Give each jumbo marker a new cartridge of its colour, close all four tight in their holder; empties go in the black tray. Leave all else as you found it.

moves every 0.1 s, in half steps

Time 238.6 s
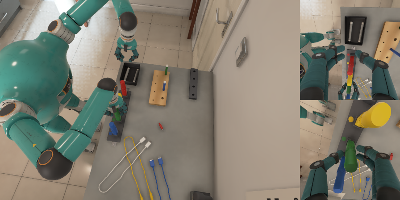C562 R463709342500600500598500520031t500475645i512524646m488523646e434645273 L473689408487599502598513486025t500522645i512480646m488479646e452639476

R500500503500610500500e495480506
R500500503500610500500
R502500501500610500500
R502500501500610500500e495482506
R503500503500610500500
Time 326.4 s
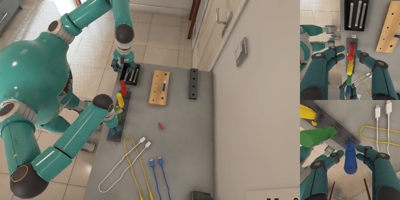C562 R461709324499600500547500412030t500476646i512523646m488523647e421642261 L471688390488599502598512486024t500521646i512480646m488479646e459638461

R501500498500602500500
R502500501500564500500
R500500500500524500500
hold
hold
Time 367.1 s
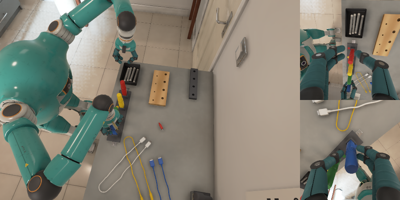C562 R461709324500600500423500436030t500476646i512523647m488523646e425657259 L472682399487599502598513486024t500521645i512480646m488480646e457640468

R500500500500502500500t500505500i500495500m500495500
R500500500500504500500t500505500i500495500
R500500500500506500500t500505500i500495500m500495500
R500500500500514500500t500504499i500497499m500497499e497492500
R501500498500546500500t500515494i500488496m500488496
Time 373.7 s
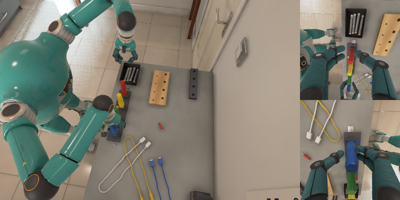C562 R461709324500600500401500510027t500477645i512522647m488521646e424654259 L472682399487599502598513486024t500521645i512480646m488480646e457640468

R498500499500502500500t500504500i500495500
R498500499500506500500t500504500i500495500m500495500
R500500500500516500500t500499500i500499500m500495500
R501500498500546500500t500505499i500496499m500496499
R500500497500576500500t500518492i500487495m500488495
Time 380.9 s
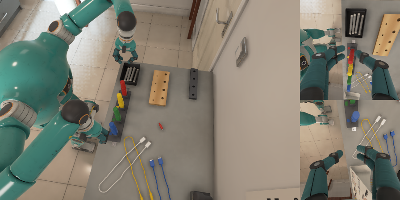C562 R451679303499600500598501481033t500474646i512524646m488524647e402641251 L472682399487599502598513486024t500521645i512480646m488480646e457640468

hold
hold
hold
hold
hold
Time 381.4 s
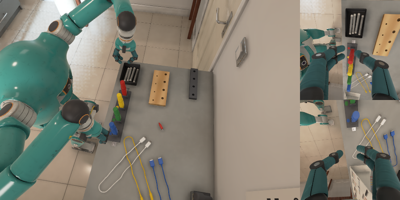C562 R451679303499600500598501481033t500474646i512524646m488524647e402641251 L472682399487599502598513486024t500521645i512480646m488480646e457640468

done
